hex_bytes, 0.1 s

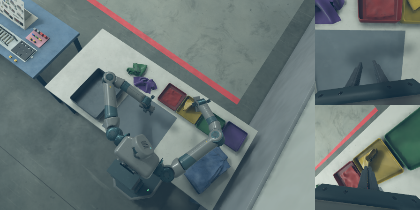R 427 2034 746, -5 95 31, 16 31 -94, 3. L 19 2061 671, 8 100 -4, 88 -9 -47, 40. Base. Camera 2976, 5 94 34, 100 -5 0

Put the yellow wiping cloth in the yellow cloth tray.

7FD85282981D7FE802F5D800800800800800800B01800800800
